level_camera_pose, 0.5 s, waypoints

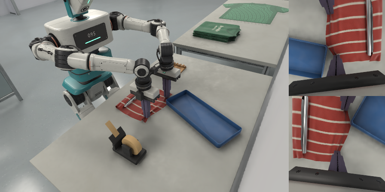R -39 646 652, 0 100 0, 80 0 -60, 2. L 70 646 793, 0 100 -1, -80 1 60, 2. Base. Camera 659, -5 63 77, 100 8 0
R490662413500600500580500440002 L518662448500600499420501560002 B500500500

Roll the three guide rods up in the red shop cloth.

R490663413500600500580500440002 L517663449500600500420500560005
